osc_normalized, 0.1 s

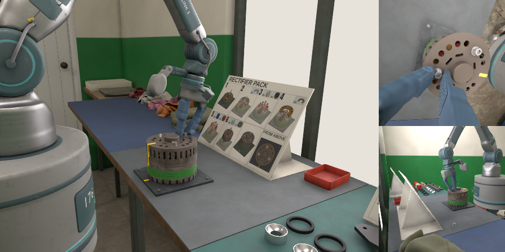R 397 240 133, -24 -9 -97, -89 -37 26, 16. Camera 328 -631 399, 10 96 -27, 99 -11 0

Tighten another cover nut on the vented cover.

[0.005, 0.000, 0.000, -0.015, 0.001, -0.002, 0.78]
